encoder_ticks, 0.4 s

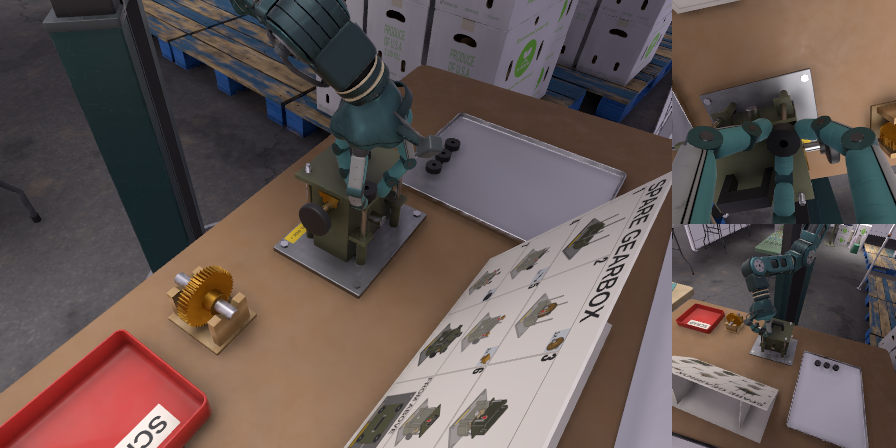R joints 76 26 70 39 -86 105, 256 -432 161, 0 0 -100, -100 0 0, 25, tips 0 -22 152, 18 10 151, -18 10 152. Torso joints 817. Base. Camera 120 -893 571, 14 69 -70, 98 -19 1
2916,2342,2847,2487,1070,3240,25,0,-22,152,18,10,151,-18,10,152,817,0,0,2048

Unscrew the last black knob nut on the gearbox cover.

2919,2402,2746,2501,953,3032,9,0,-4,144,-3,-2,139,4,-3,139,817,0,0,2048
